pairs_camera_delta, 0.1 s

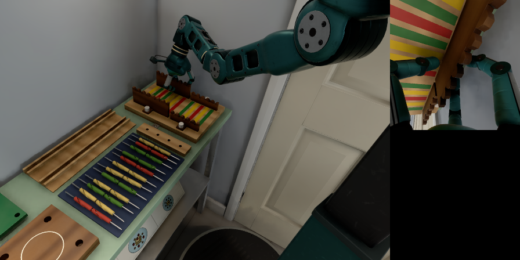R -66 -185 1070, -2 52 85, 61 -67 43, 43, tips 0 -35 140, 23 13 153, -24 14 153. Base. Camera 653, 10 -73 -67

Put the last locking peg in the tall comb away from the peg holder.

position x=+0 y=-1 z=+0 thumb thumb_x=+0 thumb_y=+0 thumb_z=+0 index index_x=+0 index_y=+0 index_z=+1 middle middle_x=+0 middle_y=+0 middle_z=+0 | base forward=+0 left=+0 turn_left=+0.0
